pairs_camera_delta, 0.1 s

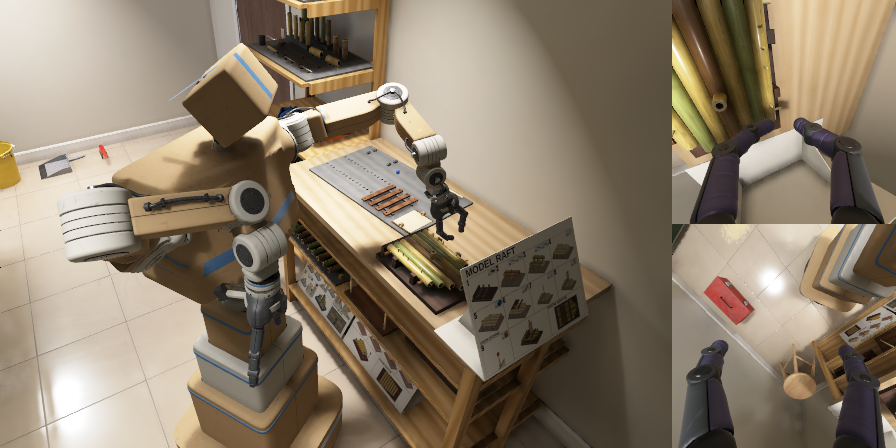R -131 231 862, -4 83 55, 18 -54 82, 126, tips 0 -74 146, 0 74 147. L 365 26 1394, 44 70 56, 79 -60 12, 21, tips 0 19 146, 0 -19 146. Base. Camera 1010, 1 -80 -60

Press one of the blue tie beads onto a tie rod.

R: position x=+0 y=+0 z=+0 thumb thumb_x=+0 thumb_y=+0 thumb_z=+0 index index_x=+0 index_y=+0 index_z=+0 | L: position x=+12 y=-15 z=+12 rotation rx=+7.1 ry=+11.1 rz=+4.1 grip=+1 thumb thumb_x=+0 thumb_y=+0 thumb_z=+0 index index_x=+0 index_y=+1 index_z=+0 | base forward=+0 left=+0 turn_left=+0.0
